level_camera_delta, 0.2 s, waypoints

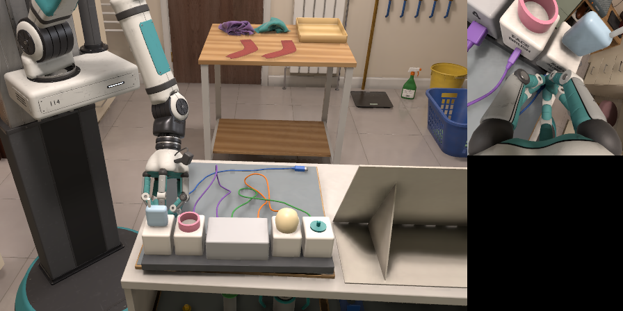R -160 648 788, -3 73 -68, -94 21 26, 7, tips 0 -10 143, 9 -3 143, 5 8 142, -6 15 144, -13 -8 143. Base. Camera 1560, 0 53 85, 100 0 0

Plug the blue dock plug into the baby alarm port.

R500500497500500500493t500504497i492503495m497494496r503490495l507507495 B500500500
